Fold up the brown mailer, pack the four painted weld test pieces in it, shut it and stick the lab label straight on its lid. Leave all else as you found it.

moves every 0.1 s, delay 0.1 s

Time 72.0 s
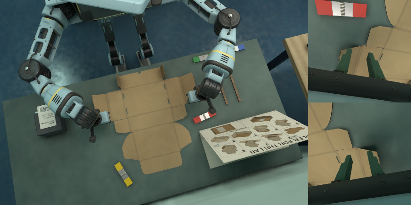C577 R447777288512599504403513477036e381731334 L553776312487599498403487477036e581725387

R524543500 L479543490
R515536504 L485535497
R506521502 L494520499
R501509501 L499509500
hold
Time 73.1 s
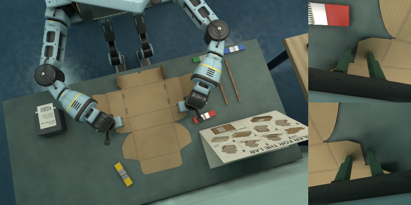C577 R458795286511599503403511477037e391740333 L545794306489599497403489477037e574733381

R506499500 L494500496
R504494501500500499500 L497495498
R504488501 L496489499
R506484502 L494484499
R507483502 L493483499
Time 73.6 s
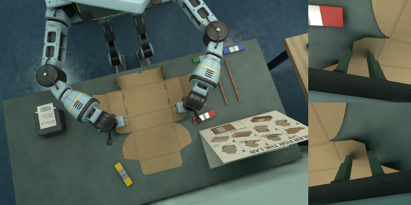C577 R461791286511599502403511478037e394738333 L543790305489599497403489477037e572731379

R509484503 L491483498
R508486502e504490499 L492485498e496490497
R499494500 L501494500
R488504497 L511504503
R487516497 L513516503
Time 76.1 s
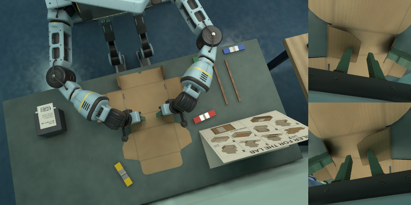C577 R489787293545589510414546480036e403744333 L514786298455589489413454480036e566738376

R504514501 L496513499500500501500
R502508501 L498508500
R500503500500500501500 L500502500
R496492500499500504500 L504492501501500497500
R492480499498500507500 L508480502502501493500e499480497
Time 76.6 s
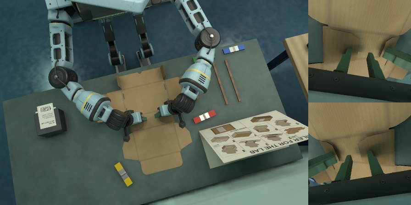C577 R490789293544589510413545480036e404744333 L513788298456589490413455480036e565738376

R492474498498500507500 L510471503500507493500e498476496
R495476499499500506500 L509471503498514495500
R497479500499500505500 L508474503497517495500
R498480502499500504500 L507474505497517495500
R498482507499500504500e500485499 L506476511497517495500
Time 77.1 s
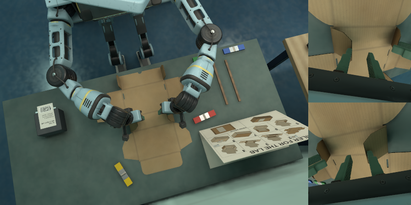C577 R487778292535594508409535479036e405737332 L518775300464593495407464499036e564730374

R498485512499500505500 L506480517497517496505
R499493516499500505500 L504489523498517496500
R501499519499500505510 L501496527498517495513
R501503520499500504500 L499499529497517495500e517495512
R501503520499500504519 L499500529497518496512
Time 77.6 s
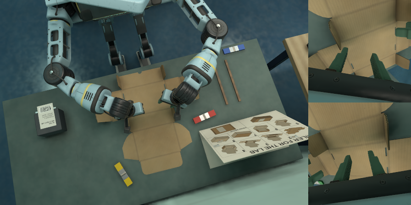C577 R487773301526596505406527478046e404732332 L519768312472596501410474533054e571725379

R500504520499500505500 L499500529498518496500
R501504520500500505512 L499500529498517496512
R501504520500500505500 L499500528498517496500
R501504520499500505512 L499500528498517495512
R501504520499500504500e502496500 L499500529497517495500e511495509
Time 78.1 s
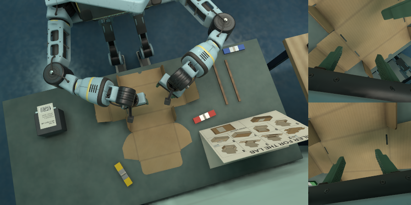C577 R487775312517598504404518478083e404732332 L519768328481598504423483562090e578724384

R501504520499500504513 L499500529497517496512e510494510
R501506519499500505500 L499501528498517496500
R501510518499499505512 L499501527498517496508
R500516514499500505500 L499501528498517495500
R500517509499500504500 L499500528498517495500
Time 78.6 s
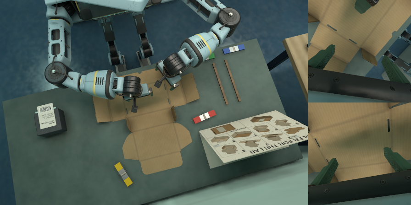C577 R488780322509600502403509478108e407731332 L519768343491599504446492584110e583722389

R500519505499500504500 L499502528497517496500
R499520502499500504500 L499504525498516496500
R499513500500500503500 L500503516499510498500
R500504499
hold
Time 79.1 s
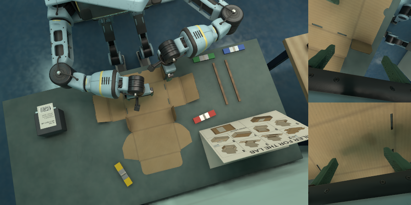C577 R487787323503600501403504478108e409734333 L518769353496600501465497594110e585722392

hold
R499509500499500502500 L500510504499507498500
R499516500499500503500 L500519507498513496500
R500513500499500503500 L500515505499510497500
L500505502499504499500
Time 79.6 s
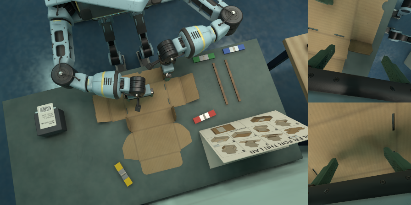C577 R487792323500600500403500478108e411736333 L518775355500600500477500597110e585725392

R500500500500500500500
hold
L500503499
R500504499 L501518497
R500508499 L502533496
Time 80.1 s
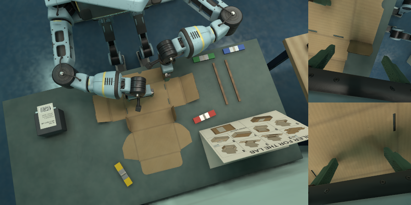C577 R487793323500600500403500478108e411736333 L518778354500600500477500597110e586726392

R501510499 L502537495
R501508499 L501531495
R500507500 L500511495e499503499
R500510500 L501492494e500492499
L502482492
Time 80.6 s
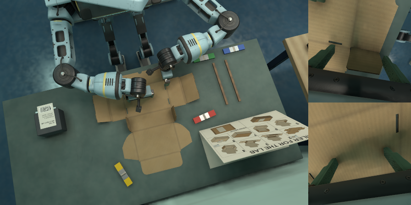C577 R488795323500600500403500478108e411738333 L519788352500600500477500597110e585731391

L503483491
L503483489
L504483486
L504483482
L506484479
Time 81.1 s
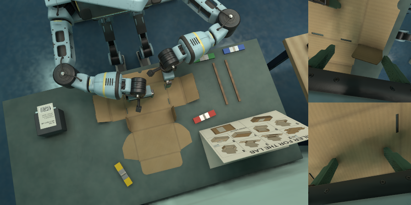C577 R488795322500600499403500478107e411738333 L521778346500600500478500597110e584727390

R499510500501500500503 L507486475499499500500
L508490470496499499500
L508493467491500498500
L508496466487500497500e497492498
L508502468486499496500e499497499
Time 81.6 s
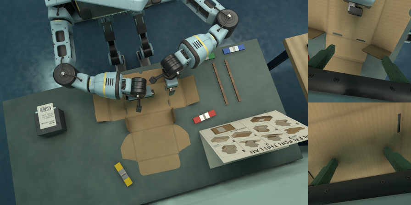C577 R488795322500600499403500478110e411738333 L524770333501600492477508597110e581723387

L508506472487499496500e500500500
L506511477490500497500
L505513481493500498500
L503514489
L502513494
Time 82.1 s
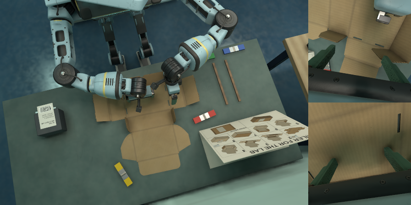C577 R488795322500600499403500478110e411738333 L526770322505598480477520595109e579722386

hold
L501511498
L502507495501500500500
L504503488504500501500
L507502473506500501500
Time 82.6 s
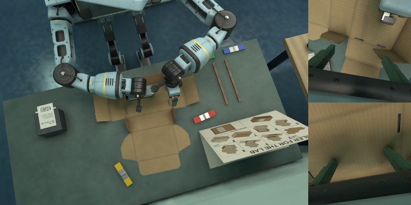C577 R488795322500600499403500478110e411738333 L527771320504599484477516596110e577723384

L510502461507500502500
L509508460509500502500
L508513466510500502500
L505512478507501502500
L502506490
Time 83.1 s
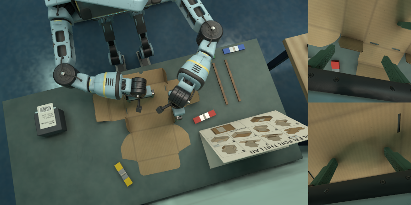C577 R488795322500600500403500478110e411737333 L531775303500600500477500597110e561725373

hold
hold
hold
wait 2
L501501498
hold
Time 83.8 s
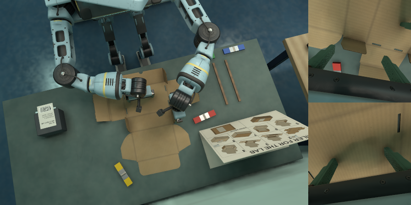C577 R488795322500600500403500478110e411738333 L531775302500600500477500597110e561725373

hold
hold
R499512500 L496489514
R499513500 L491478530e523488513
L490480542500501500500e530488519
L490492549e530495520
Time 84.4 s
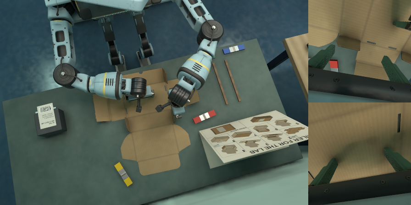C577 R488795322500600500403500478110e411738333 L529770308500600499477501597110e566723376

L491498552501501500500e530497523
L491499553
L490499552501501500500
L490506550
L493524533501501500500
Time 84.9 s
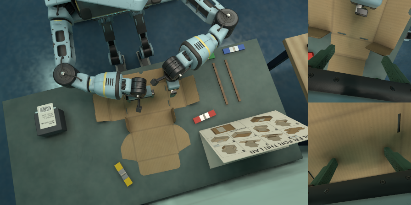C577 R488795322500600500403500478110e411738333 L524767336500600499479501598110e580721387

L497538513
L501525495
L504501483e495497495
L505489476499501500500
L505489473497501500500
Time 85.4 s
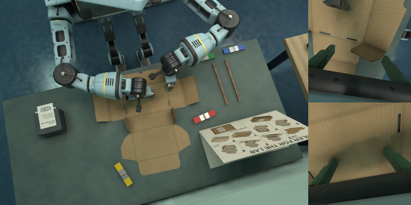C577 R488795322500600500403500478110e411738333 L523776340500600499480501598110e582725388

L506491469493500499500
L507493468489499498500
L507497470488500497500
L505501474488500498500
L504505479492500498500
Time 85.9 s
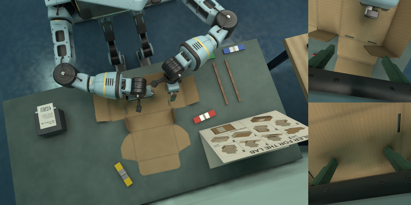C577 R488795322500600499403500478110e411738333 L526771325503599484481516597110e580724386

L504507483495500499500
L503507488
L502506493e499499499
hold
hold
